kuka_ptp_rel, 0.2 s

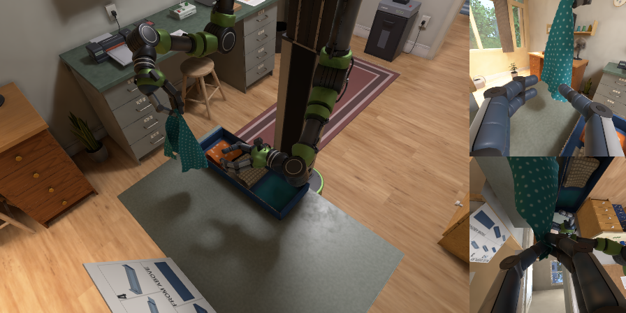R joints -6 14 105 41 -75 -165, 564 25 389, -15 69 -71, -97 -23 -3, 0, tips 0 -6 146, 12 3 147, -12 4 148. L joints 22 -2 77 79 -106 -17, 502 162 233, 69 -72 -7, -72 -69 -4, 32, tips 0 25 146, 12 -23 147, -12 -24 146. Torso joints 839. Base. Camera 848 657 950, -39 -51 -77, -74 67 -7

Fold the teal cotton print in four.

; hold
